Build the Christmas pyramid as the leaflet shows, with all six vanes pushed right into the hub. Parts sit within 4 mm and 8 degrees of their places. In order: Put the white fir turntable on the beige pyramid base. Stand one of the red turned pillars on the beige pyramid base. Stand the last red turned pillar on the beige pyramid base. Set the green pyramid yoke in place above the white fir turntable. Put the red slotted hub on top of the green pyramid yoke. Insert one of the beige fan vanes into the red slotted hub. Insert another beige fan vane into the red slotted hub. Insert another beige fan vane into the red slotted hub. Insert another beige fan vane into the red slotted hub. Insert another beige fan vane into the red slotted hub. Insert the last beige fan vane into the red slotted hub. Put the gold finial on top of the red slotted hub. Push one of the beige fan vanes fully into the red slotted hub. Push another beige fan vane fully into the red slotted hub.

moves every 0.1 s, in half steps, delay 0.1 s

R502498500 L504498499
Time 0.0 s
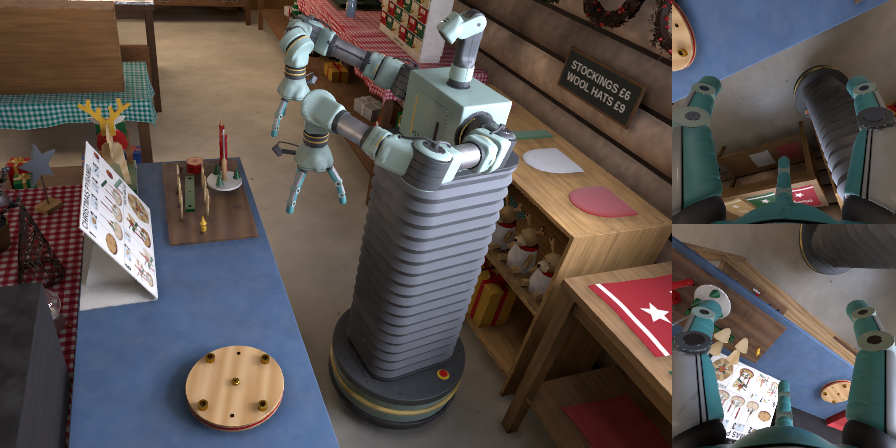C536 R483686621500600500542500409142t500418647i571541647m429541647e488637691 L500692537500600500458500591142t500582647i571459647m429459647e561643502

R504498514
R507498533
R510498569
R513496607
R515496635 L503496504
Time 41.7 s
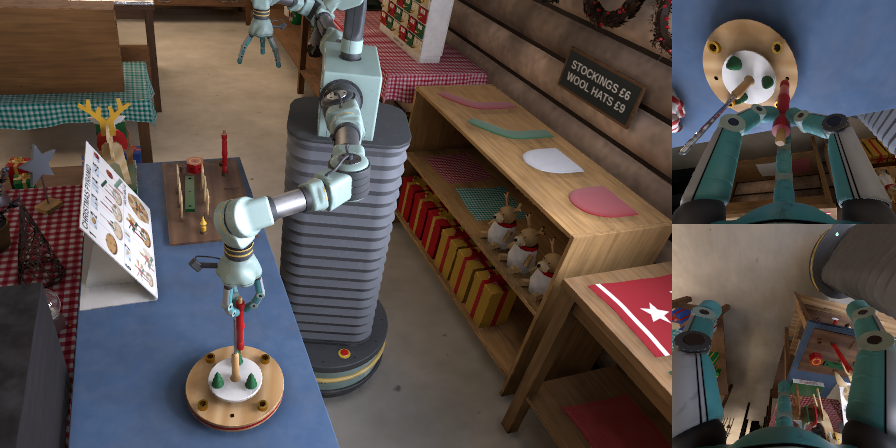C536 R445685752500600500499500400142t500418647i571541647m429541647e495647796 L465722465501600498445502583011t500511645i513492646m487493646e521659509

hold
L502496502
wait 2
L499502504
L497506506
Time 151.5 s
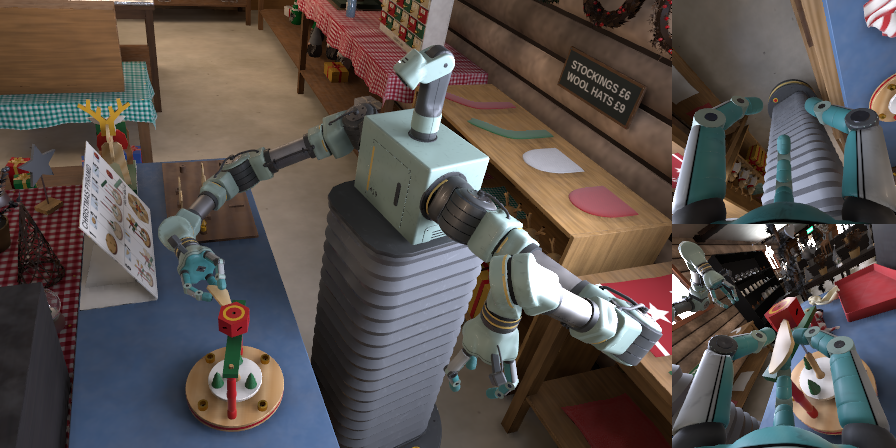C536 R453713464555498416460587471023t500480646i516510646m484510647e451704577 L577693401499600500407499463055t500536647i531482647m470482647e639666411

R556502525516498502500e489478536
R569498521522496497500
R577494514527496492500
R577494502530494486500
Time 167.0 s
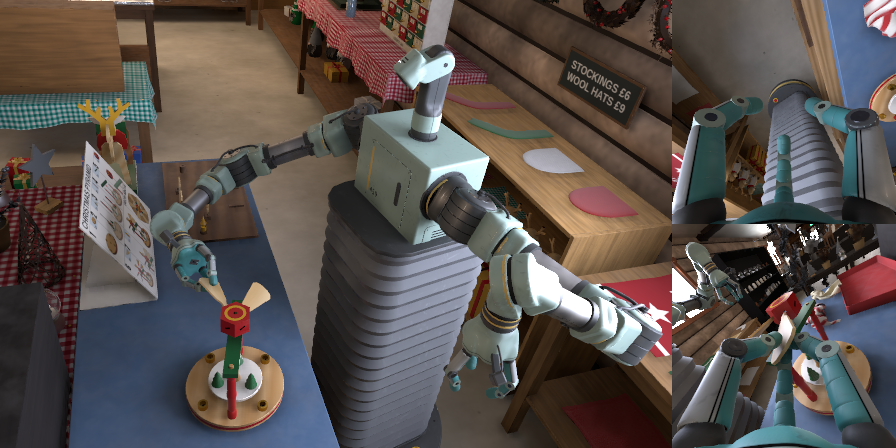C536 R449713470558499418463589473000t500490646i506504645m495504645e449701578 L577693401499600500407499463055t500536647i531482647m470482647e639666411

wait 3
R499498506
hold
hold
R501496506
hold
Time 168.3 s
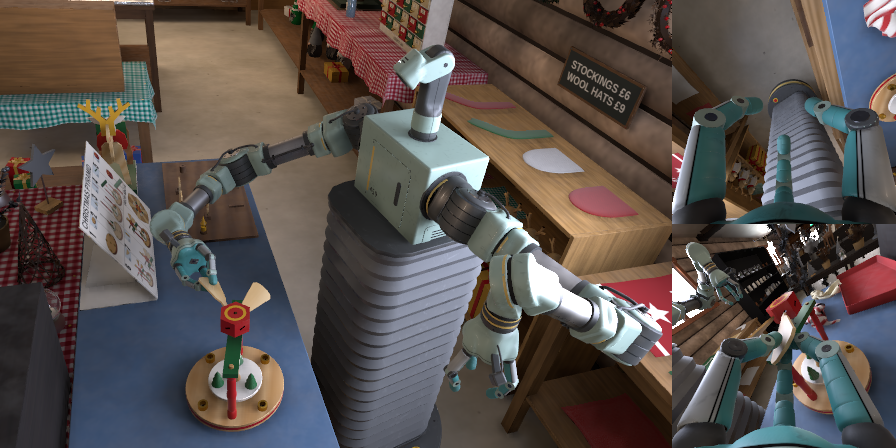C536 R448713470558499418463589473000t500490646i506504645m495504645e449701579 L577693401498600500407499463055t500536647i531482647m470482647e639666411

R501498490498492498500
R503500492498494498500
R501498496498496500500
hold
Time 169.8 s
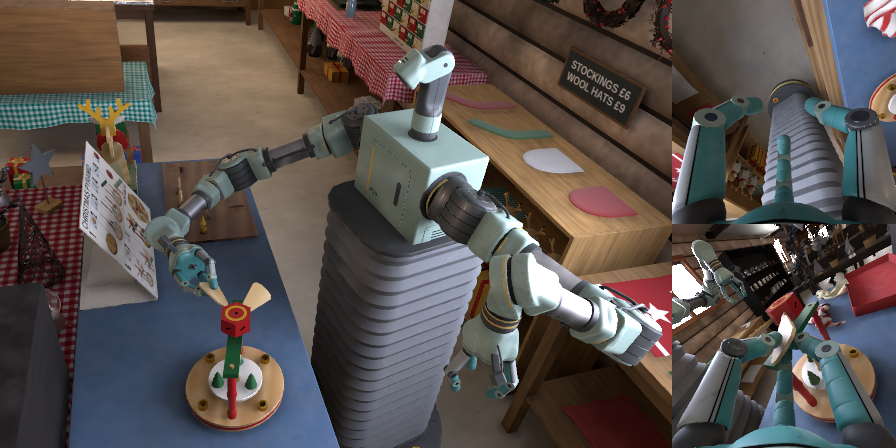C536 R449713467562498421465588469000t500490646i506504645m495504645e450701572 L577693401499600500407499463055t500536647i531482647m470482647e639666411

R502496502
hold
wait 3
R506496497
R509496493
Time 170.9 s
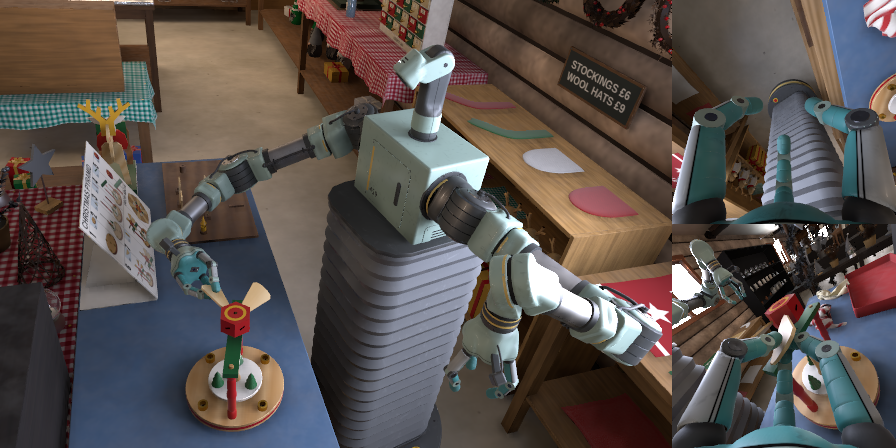C536 R451713465562498421464588469000t500490646i506504645m495504645e450701571 L577693401499600500407499463055t500536647i531482647m470482647e639666411

hold
hold
R502496502
hold
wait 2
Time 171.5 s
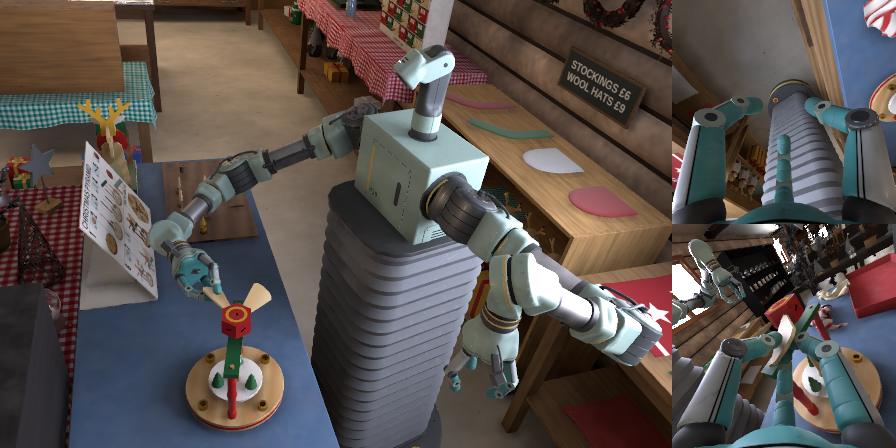C536 R452713463562498421464588469000t500490646i506504645m495504645e450702570 L577693401499600500407499463055t500536647i531482647m470482647e639666411

hold
Rt500508496i491494494m509494494
Rt500499500i499500500m501500500
Rt500499500i501501500m499501500
Rt500498500i502501500m498501500
Rt500497499i503502499m497501499
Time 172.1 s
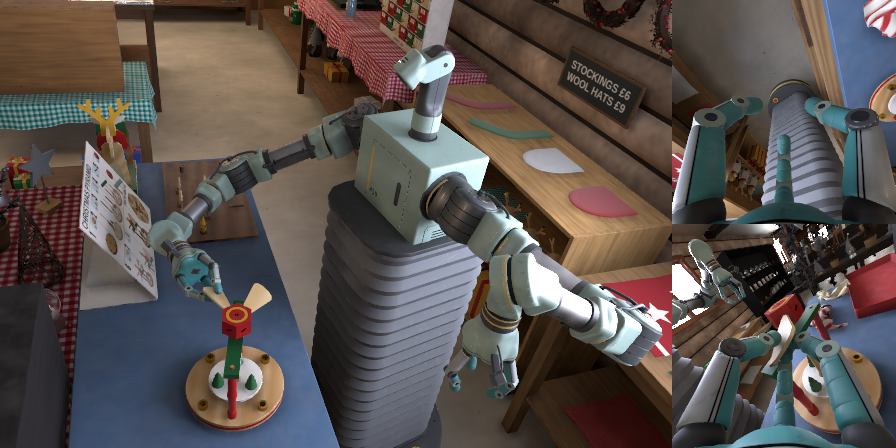C536 R452713463562498421464588469003t500487646i507505646m494505646e450701570 L577693401499600500407499463055t500536647i531482647m470482647e639666411

Rt500492500i508504500m492504500
Rt500492500i508504501m492504501
Rt500496500i507503501m493503501
Rm496501501
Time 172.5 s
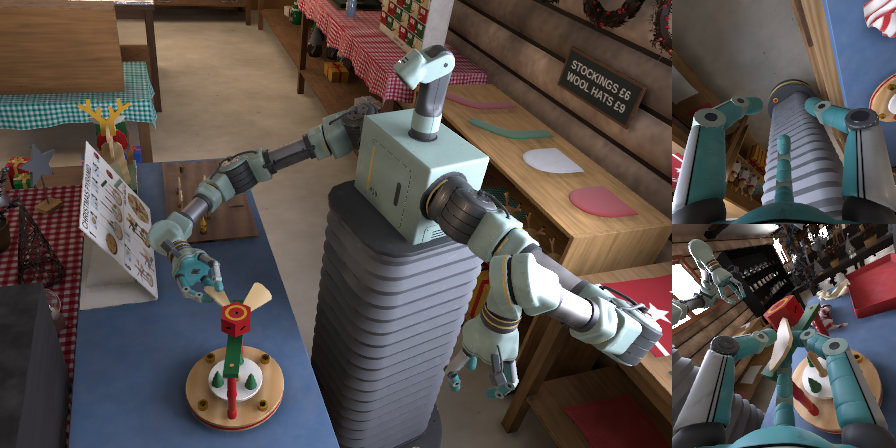C536 R452713463562498421464588469017t500481646i513508646m487509646e450701570 L577693401499600500407499463055t500536647i531482647m470482647e639666411

Rt500501500i502501500
R509500509502502502500m498500500
R521504517505504503500
R540504525508508503500
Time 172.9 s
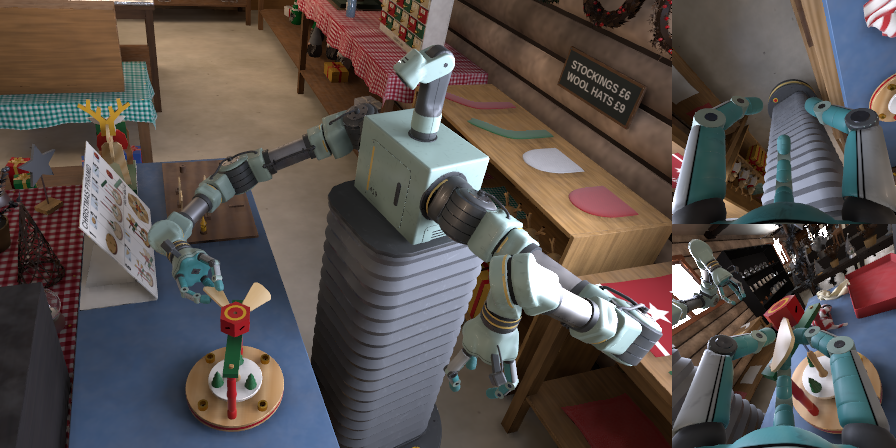C536 R452713463562498421464588470022t500480646i517510646m484510647e450701570 L577693401499600500407499463055t500536647i531482647m470482647e639666411

R556502529512510502500
R570498527516510500500
R579496519520510497500
R582496507523510493500e491478536
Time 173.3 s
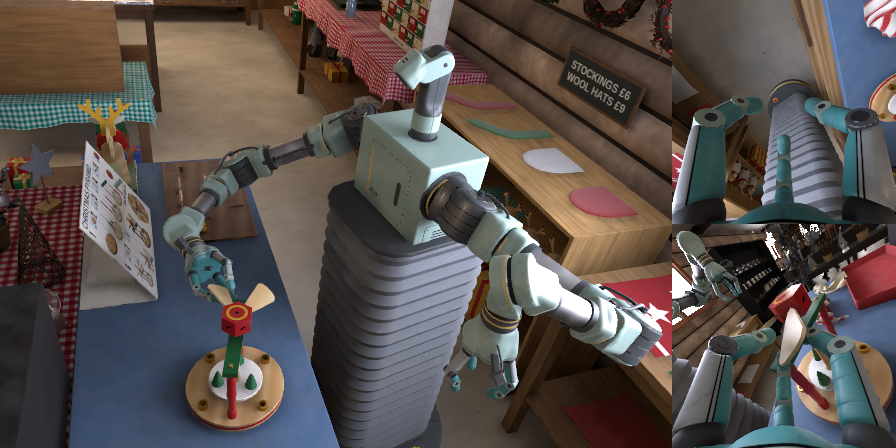C536 R459714467558504419462589477023t500480646i517510646m483510646e450702580 L577693401499600500407499463055t500536647i531482647m470482647e639666411

R582496495524508487500e488472516
R575494488526508482500e486468498
R566496483524506481500
R550494499520504483500
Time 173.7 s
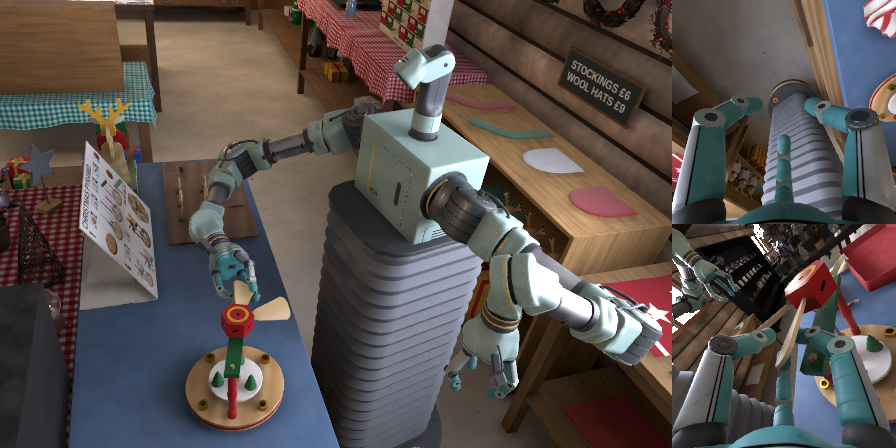C536 R471714466554511417466594490023t500480646i517510646m483510646e449699585 L577693401499600500407499463055t500536647i531482647m470482647e639666411

R534492530514502488500
R517490564
R506488588
R502490589
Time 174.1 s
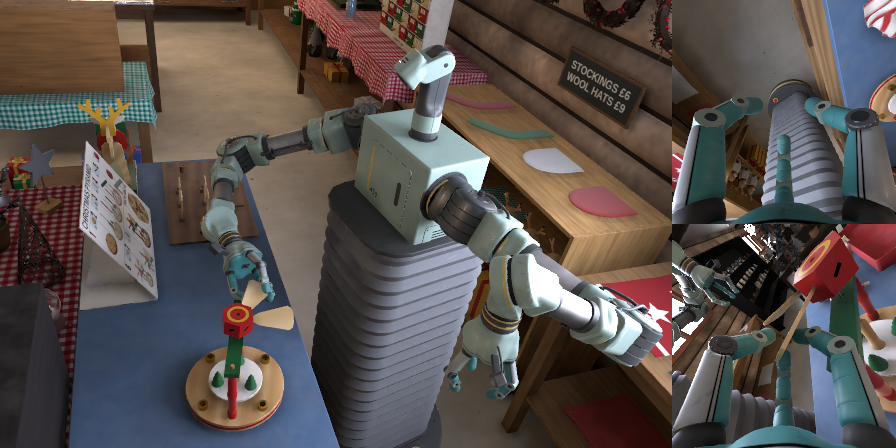C536 R478714468554515417474596500023t500480646i517510646m483510646e447695587 L577693401499600501407499463055t500536647i531482647m470482647e639666411

R502492574
R503494550
hold
hold
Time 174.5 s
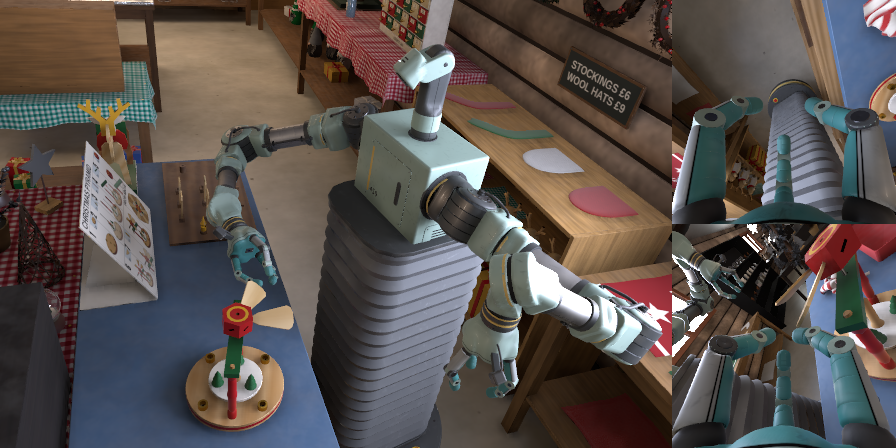C536 R478713480554515417474597500023t500480646i517510646m483510646e449694599 L577693402498600500407499463055t500536647i531482647m470482647e639666411

hold
hold
hold
hold
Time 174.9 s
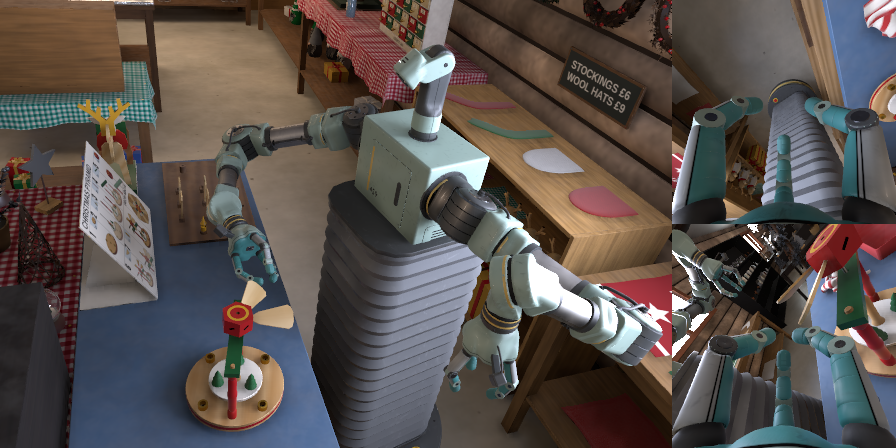C536 R478713481554515417474597500023t500480646i517510646m483510646e449693600 L577693401499600501407499463055t500536647i531482647m470482647e639666411

hold
hold
R495496525504504497500t500497500i503501500m498502500
R486496548508508497500
R470498587520516495500
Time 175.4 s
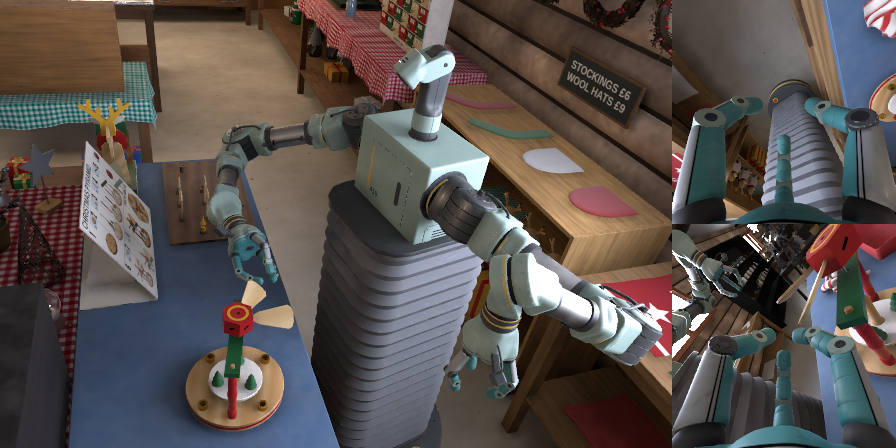C536 R478713481554515417474597500024t500480646i517510646m482510646e449693600 L577693401499600500407499463055t500536647i531482647m470482647e639666411

R455502613531526494500e513418609
R439504631541534492500e521394622
R430506637547540490500e529380621
R424508636551544489500
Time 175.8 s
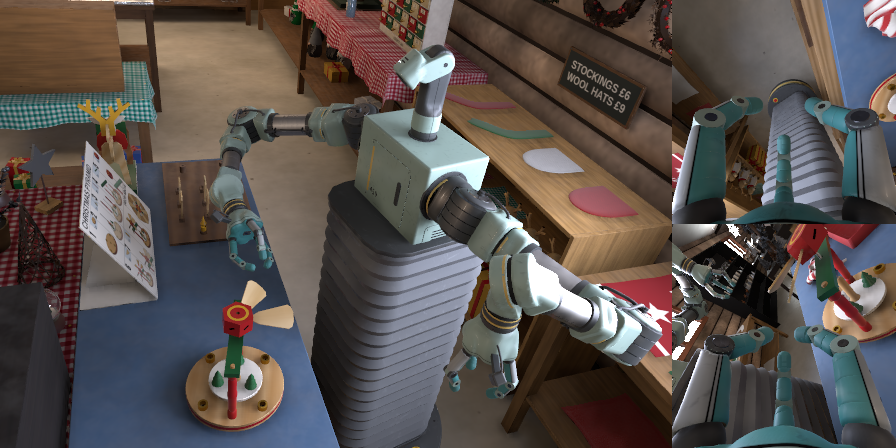C536 R472713496544525414478596517029t500477646i520511646m481511646e451683616 L577693401498600500407499463055t500536647i531482647m470482647e639666411

R421508632553546487500
R421508630555548486500
R421508630552548485500
R421510630552550483500
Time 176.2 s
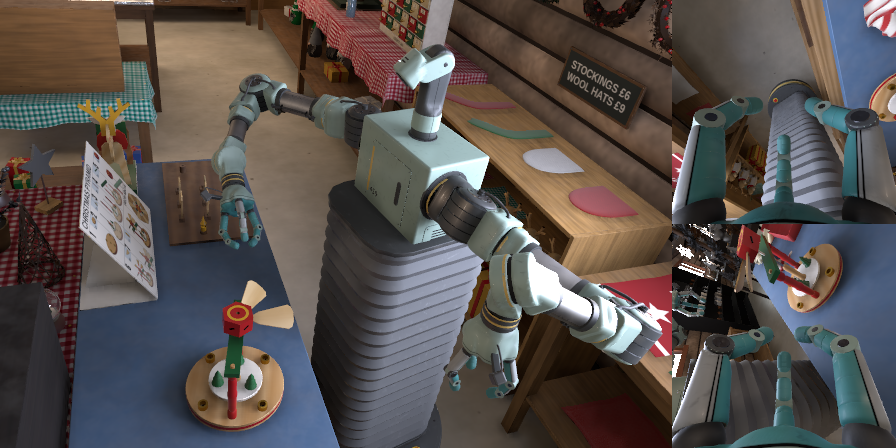C536 R459716517526546415492588546029t500477646i520511646m481511646e457665632 L577693401498600500407499463055t500536647i531482647m470482647e639666411

R421512630552552483500e555466565
R421512628550554481500e552486555
R420512626550554481500e545502548
R420510624548556481500e540502539
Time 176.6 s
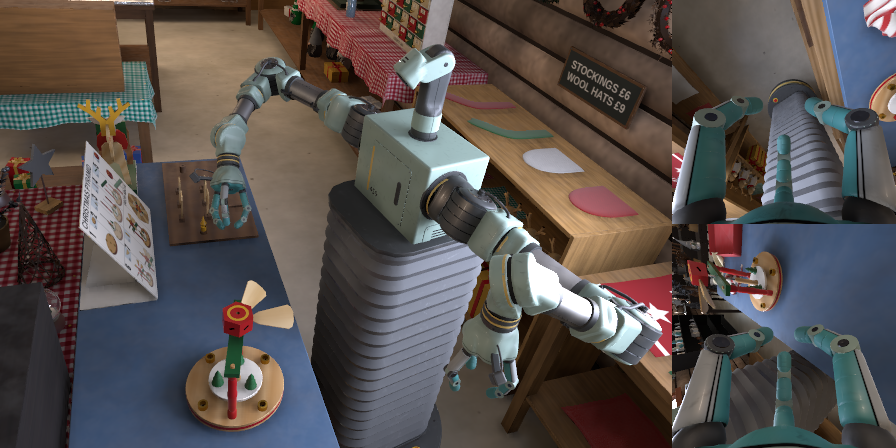C536 R447718537510566426515573567029t500477646i520511646m481511646e467658643 L577693401499600500407499463055t500536647i531482647m470482647e639666411

R420510624548556481500e528496524
R420510624548558481500
R420510624548558483500
R420512624548558485500
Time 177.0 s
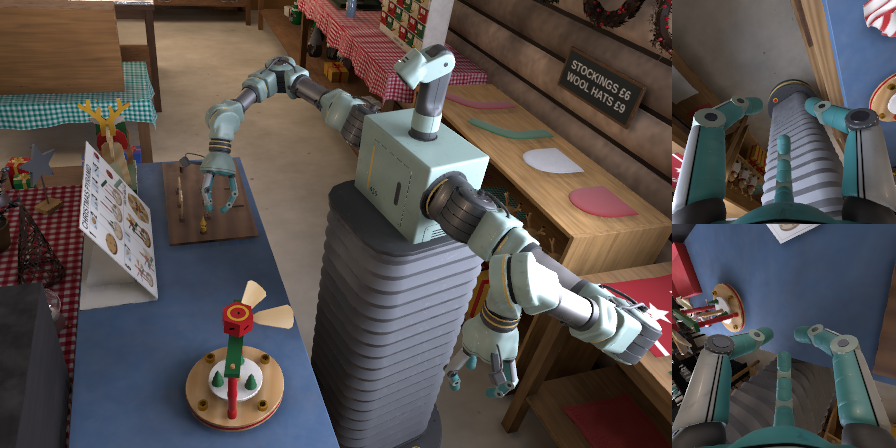C536 R434721557498582443544552574029t500477646i520511646m481511646e473658649 L576693401499600500407499463055t500536647i531482647m470482647e639666411

R418512626549558487500
R418512626549556489500
R416510627549556491500
R418512626552554493500
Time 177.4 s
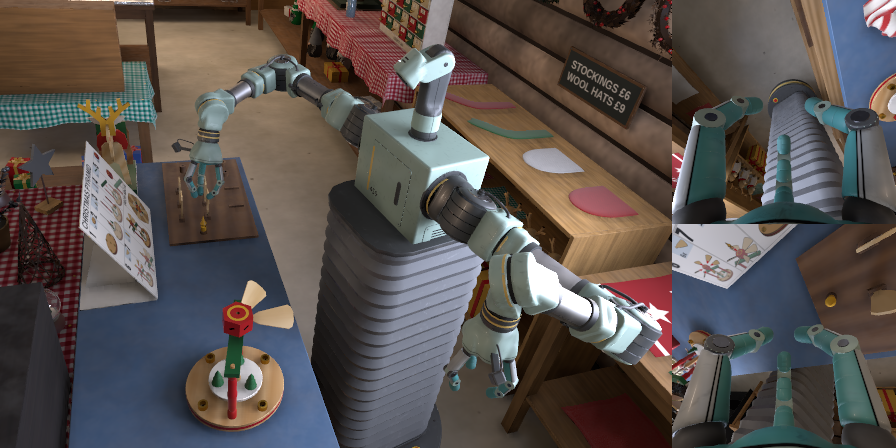C536 R421723577491594467569529566029t500477646i520511646m481511646e473657649 L576693401499600500407499463055t500536647i531482647m470482647e639666411

R418512624552552495500
R422518620550548495500e458492457
R425522613546544498500
R433530602542540498500
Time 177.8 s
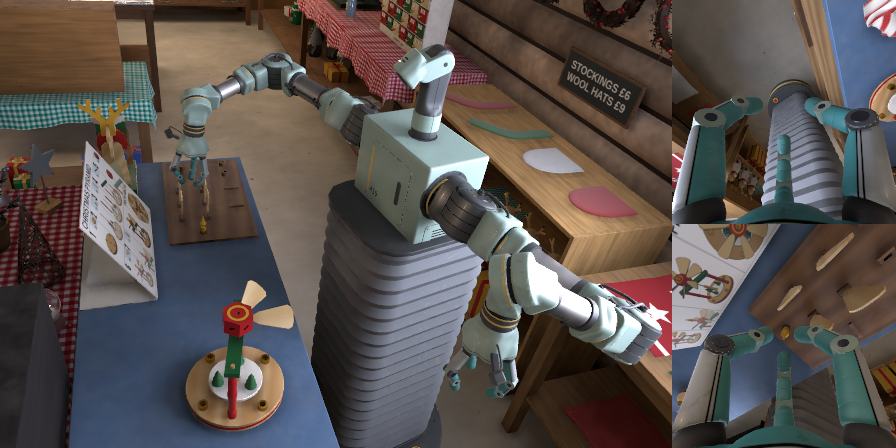C536 R409726598490599496587511549029t500477646i520511646m481511646e468654645 L576693401499600500407499463055t500536647i531482647m470482647e639666411

R442538589536534497500
R459540566526524498500
R474538544516514500500
R489526524
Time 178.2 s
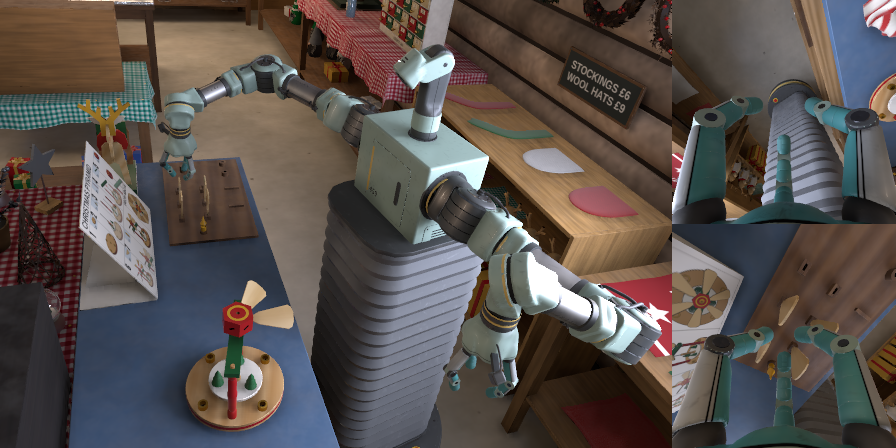C536 R399731613493598517595501532029t500477646i520511646m481511646e462655638 L576693402499600500407499463055t500536647i531482647m470482647e639666411

R497514510504504501500
hold
hold
hold
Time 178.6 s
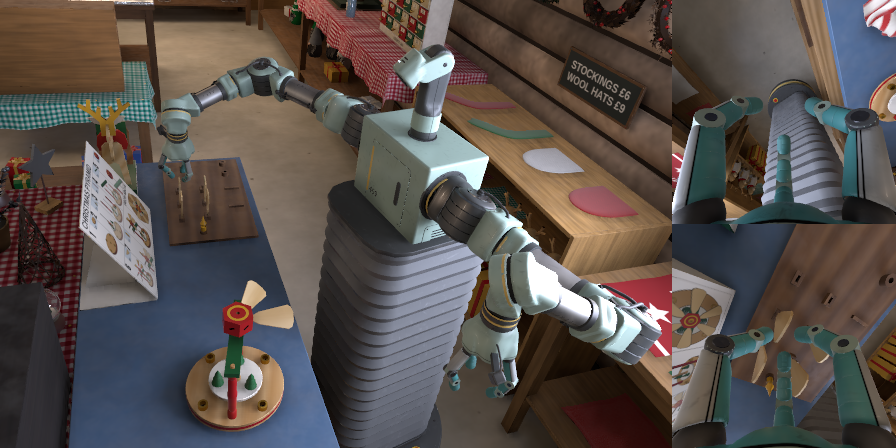C536 R397735617493597521596500529029t500477646i520511646m481511646e461656636 L576693402499600500407499463055t500536647i531482647m470482647e639666411

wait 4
R504496499
hold
hold
hold
R501514504
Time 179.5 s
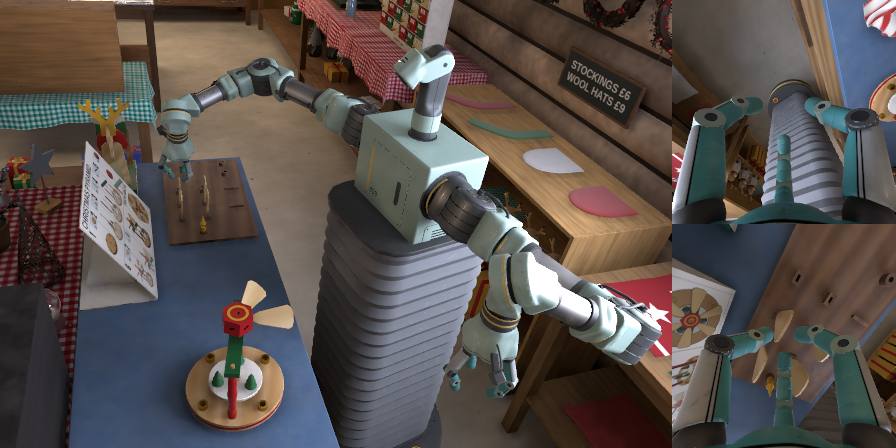C536 R398735616493597522596500529029t500477646i520511646m481511646e460656636 L576693402499600500407499463055t500536647i531482647m470482647e639666411

R499530508500500498500
R498548512
R498554512
R497546510
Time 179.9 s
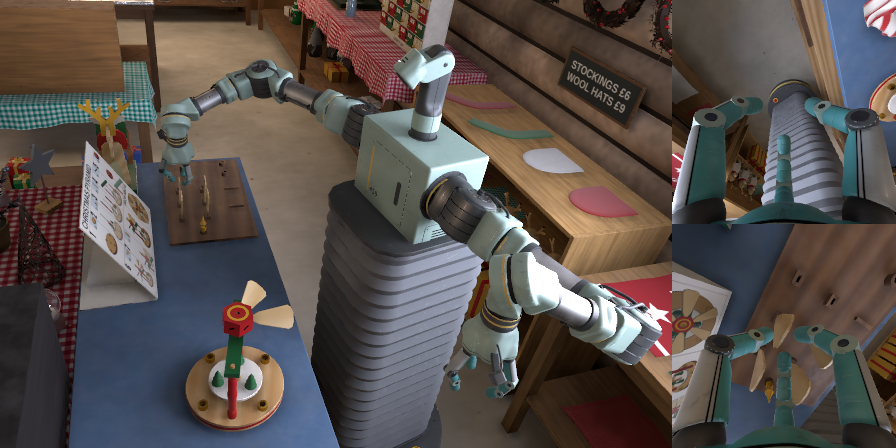C536 R397740617494597522596499529029t500477646i520511646m481511646e460658635 L576693402499600500407499463055t500536647i531482647m470482647e639666411

R499534508
R501518506
hold
hold
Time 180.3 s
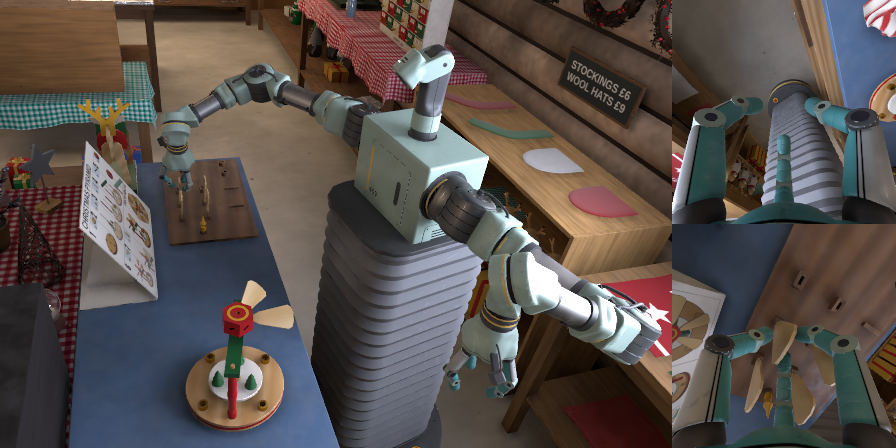C536 R397746618494597522596499528029t500477646i520511646m481511646e459661634 L576693402499600500407499463055t500536647i531482647m470482647e639666411

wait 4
Rt500504500i496498500m504498500
hold
Rt500504500i496498500m504497500
Rt500504500i496498500m504497500
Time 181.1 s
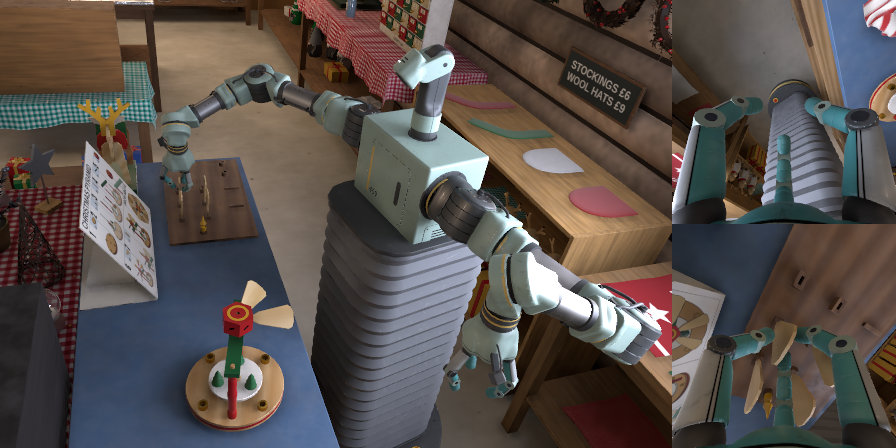C536 R397746619494597522596499529024t500480646i517510647m483510646e459661634 L576693402499600500407499463055t500536647i531482647m470482647e639666411

Rt500504500i496498500m504497500
Rt500504500i496498500m504498500
Rt500504500i496498500m504498500
Rt500504500i496498500m504498500
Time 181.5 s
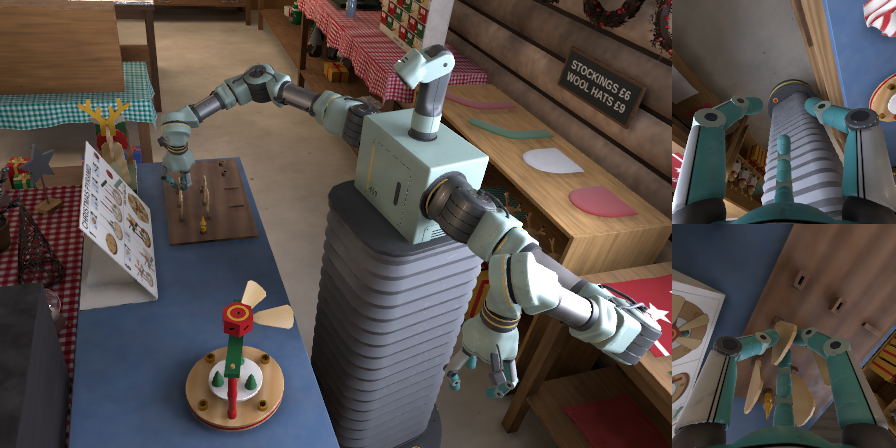C536 R397746619494597522596499529014t500485646i513507647m487507647e459661634 L576693402499600500407499463055t500536647i531482647m470482647e639666411

Rt500504500i496498500m504497500
Rt500504500i495497500m504497500
Rt500499500i495497500m500499500
Ri495496500
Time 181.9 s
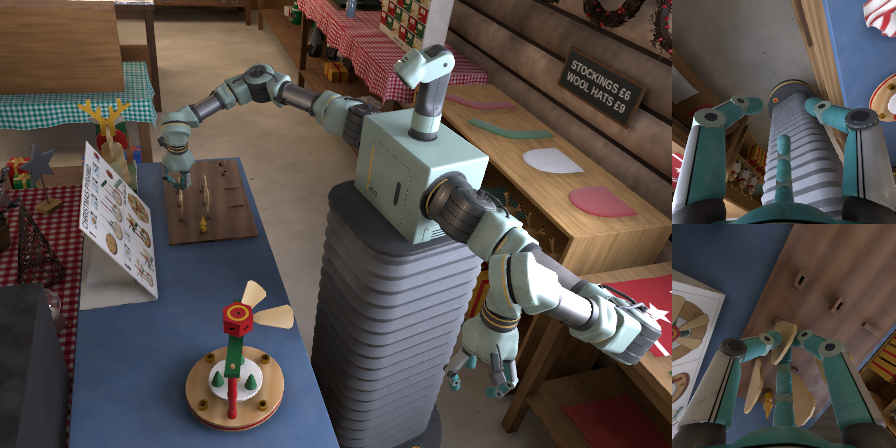C536 R397746619494597522596499528006t500488647i509506647m491505647e459661634 L576693402499600500407499463055t500536647i531482647m470482647e639666411

Rt500505498i496497497m505497497
Rt500513494i490493492m513492492
Rt500518491i484490487m520489487
Rt500517490i483488486m519488486
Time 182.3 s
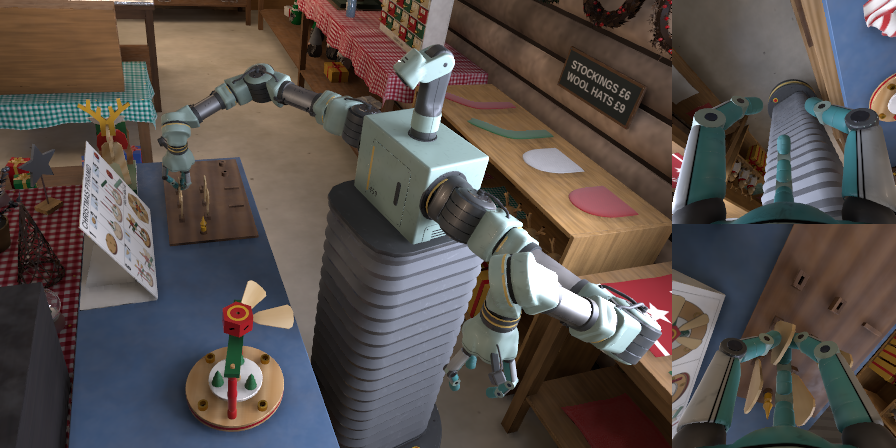C536 R397746619494597522596499529002t500489646i506504646m493505646e459661634 L576693402499600500407499463055t500536647i531482647m470482647e639666411

Rt500516491i483488487m519488486
R502488502
R502476502
R502462502
R502452500
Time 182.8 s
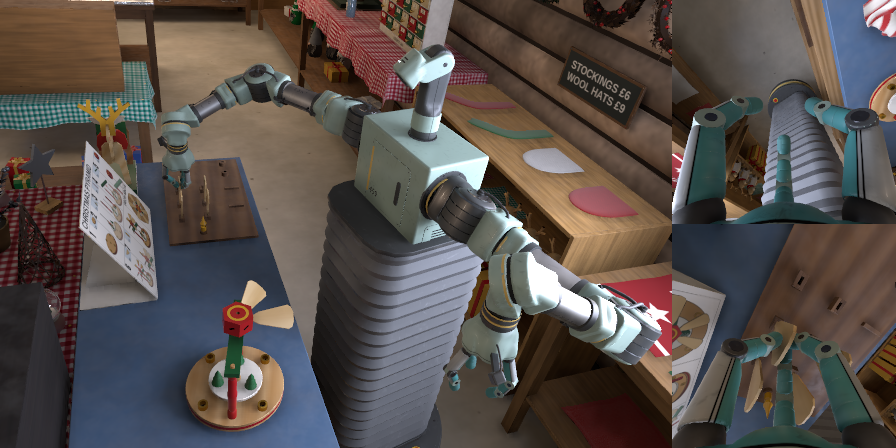C536 R397745619494597521596499529000t500490646i505504646m494504646e459660634 L576693402499600500407499463055t500536647i531482647m470482647e639666411

R504450499i482489487
R502454500
R502468500
hold
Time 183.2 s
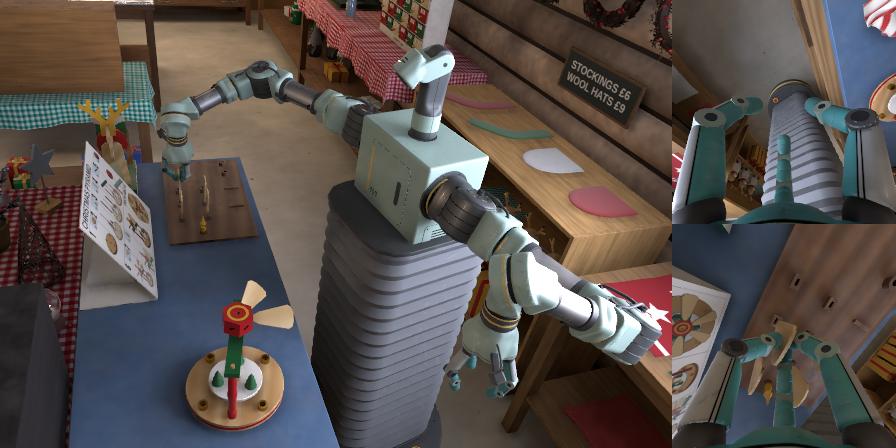C536 R397738618494598521596500529000t500490646i505504646m494504646e460658636 L576693402499600500407499463055t500536647i531482647m470482647e639666411

R502492502
hold
hold
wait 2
R498478498498496498500
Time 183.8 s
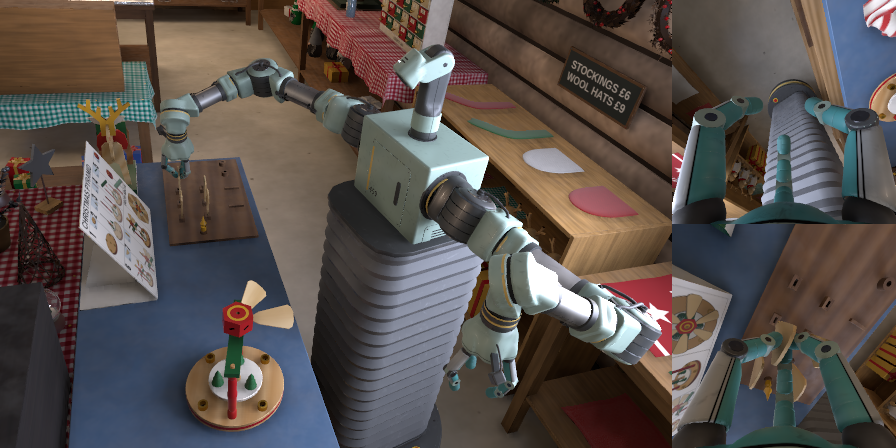C536 R397736619494597522596499529000t500490646i505504646m494504646e460657636 L576693402499600500407499463055t500536647i531482647m470482647e639666411

R494456497495492497500
R480426489486480490500
R473410477478468485500
R477412453468456484500
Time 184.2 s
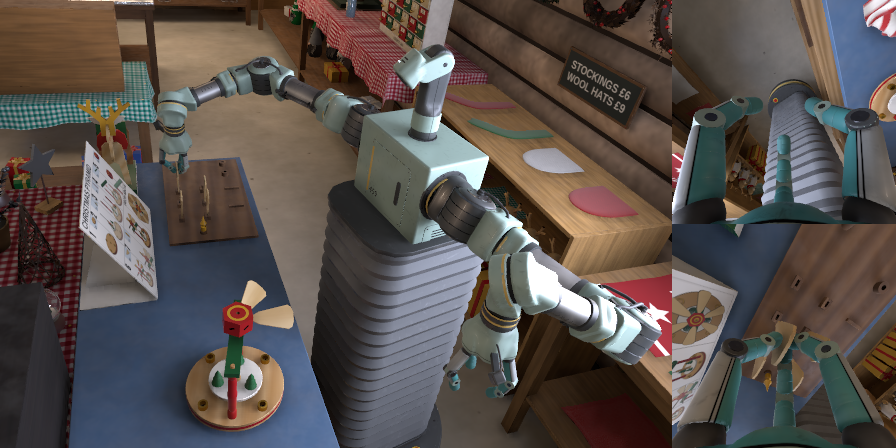C536 R395730618496598518594498534000t500490646i505504646m494504646e460655636 L576693402499600500407499463055t500536647i531482647m470482647e639666411

R494430428460448487500
R514450407457446494500
R524462396453446498500
R533468388452448501500
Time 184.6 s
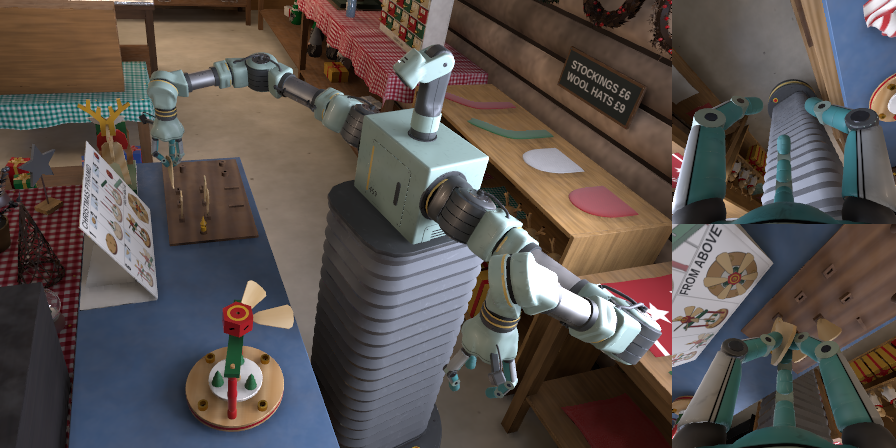C536 R394719606500600497582502558000t500490646i505504646m494504646e459652633 L576693401499600500407499463055t500536647i531482647m470482647e639666411

R537474384452448501500e503506504
R540478381450448501500e500506500
R542480379450448503500
R544482377450448503500
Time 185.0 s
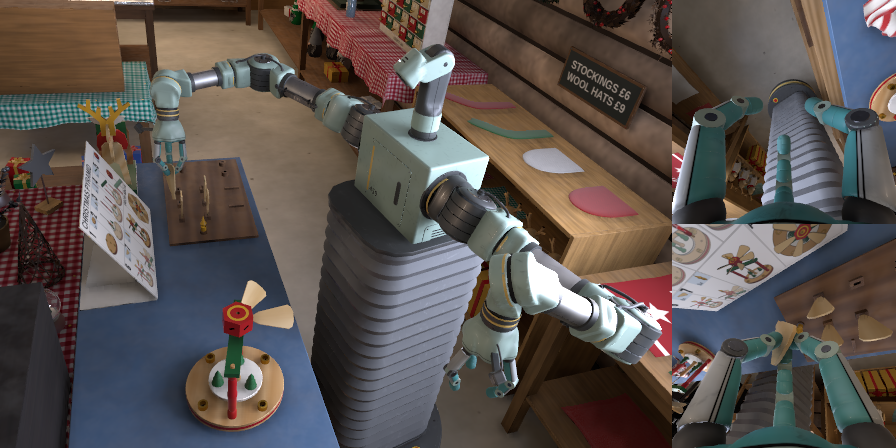C536 R399715587504596472562520576000t500490646i505504646m495504646e460653635 L576692402499600500407499463055t500536647i531482647m470482647e639666411

R544482377450450503500
R543484375450450503500
R545486375448450503500
R545488373448450505500
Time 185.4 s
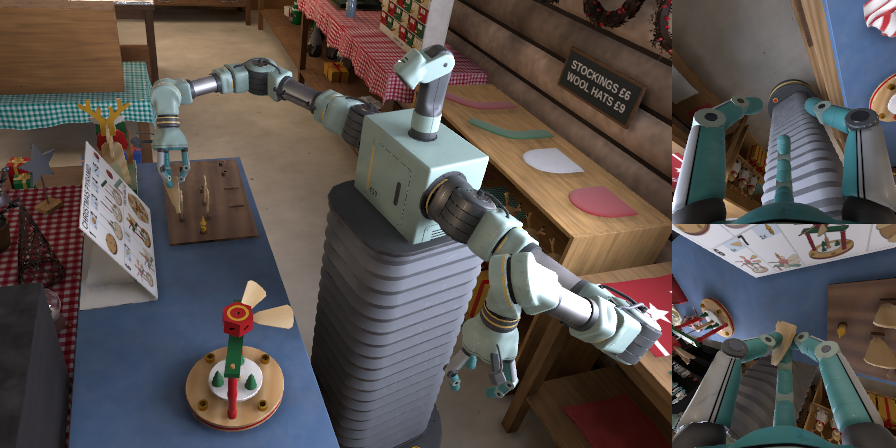C536 R405713567514586450540542582000t500490646i505504646m495504646e458655633 L576693401499600500407499463055t500536647i531482647m470482647e639666411

R547488372446450505500
R547488372447452507500
R547490370445454508500
R549490370445456510500e465542436
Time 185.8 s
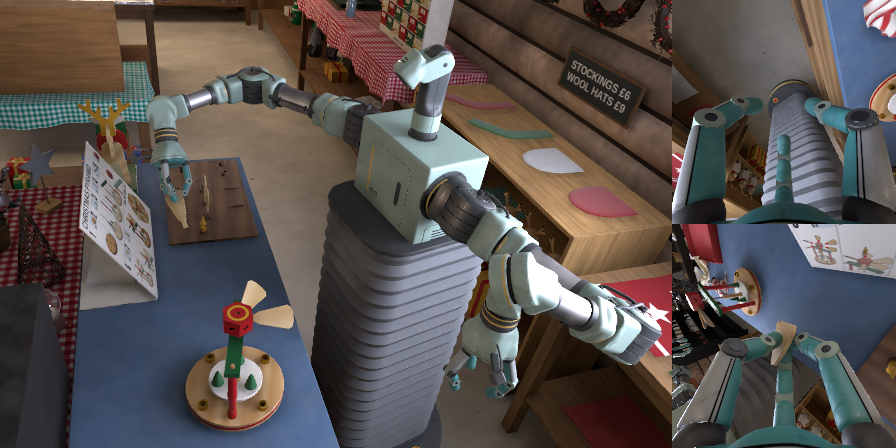C536 R413711546527570434516565575000t500490646i505504646m495504646e454660627 L576693401499600500407499463055t500536647i531482647m470482647e639666411

R549492370443458510500e464546428
R549494368443460512500
R549496368441462514500
R551498368440466518500m518488487
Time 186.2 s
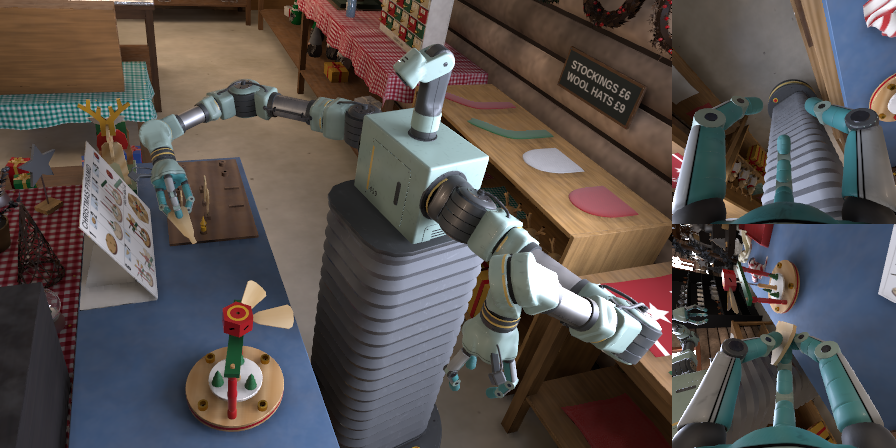C536 R420710525541550424497584554000t500490646i505504646m495504645e449666618 L576693401499600500407499463055t500536647i531482647m470482647e639666411

R553500368438468521500
R553504370437474523500
R553508372435480523500
R554510376435486523500e502588411
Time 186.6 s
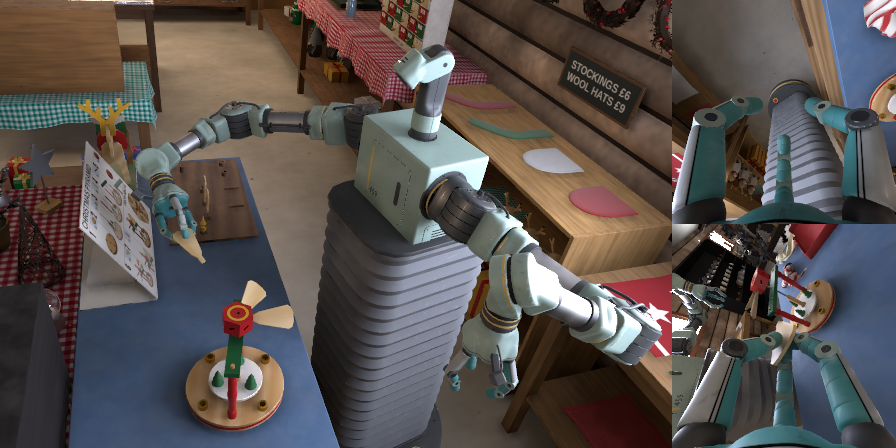C536 R428709504550529419480595522000t500490646i505504646m495504646e446677605 L576693401499600500407499463055t500536647i531482647m470482647e639666411

R554512378434490521500e509590406
R555510383438492521500e515586403
R555510387442494520500e520582398
R554508396450496517500e523570402
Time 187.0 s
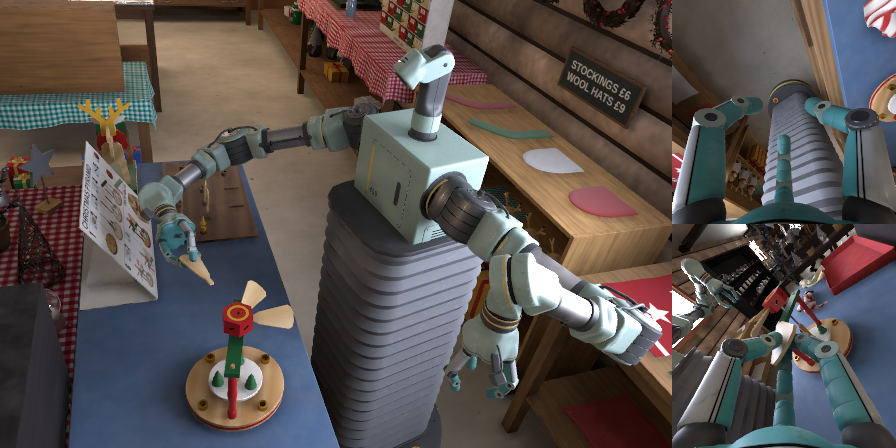C536 R436711484553507416468594487000t500490646i505504646m495504646e446691591 L577693401499600500407499463055t500536647i531482647m470482647e639666411

R554508408459498514500
R547504429471498510500
R538502450
R523498473
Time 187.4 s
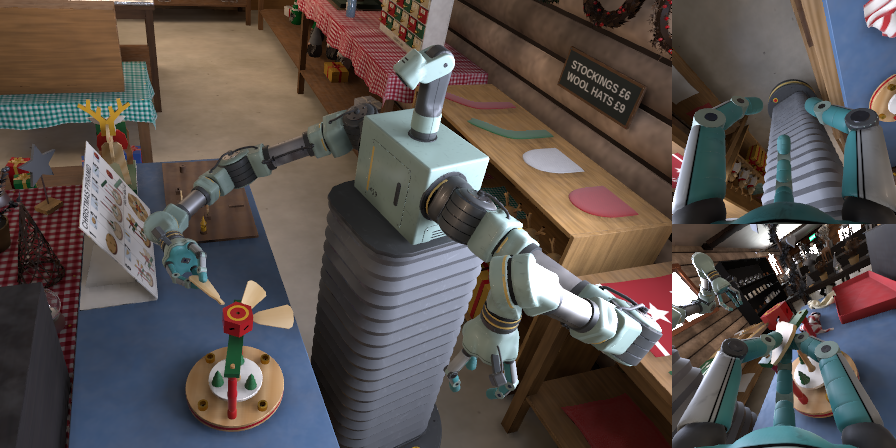C536 R444712469555493417461586467000t500490646i505504646m495504646e449701577 L577693401498600501407499463055t500536647i531482647m470482647e639666411

hold
R506496499498500500500
hold
hold
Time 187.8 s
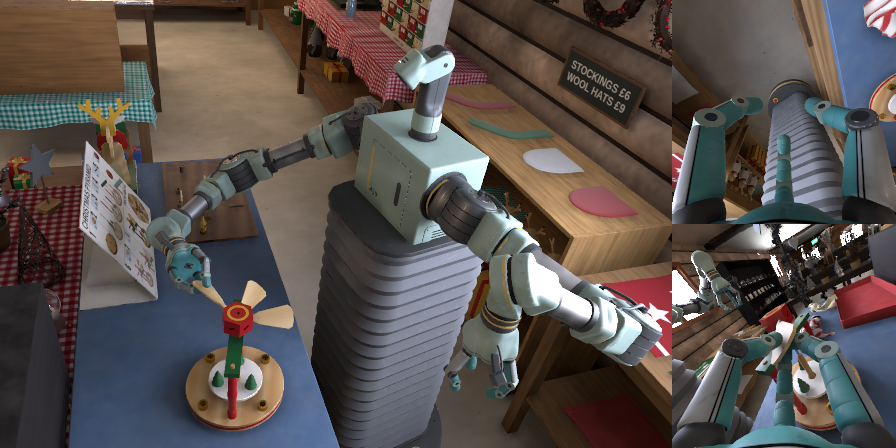C536 R446712467555491417461585465000t500490646i505504646m495504646e450703574 L577693401499600500407499463055t500536647i531482647m470482647e639666411

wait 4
R501498506
hold
hold
hold
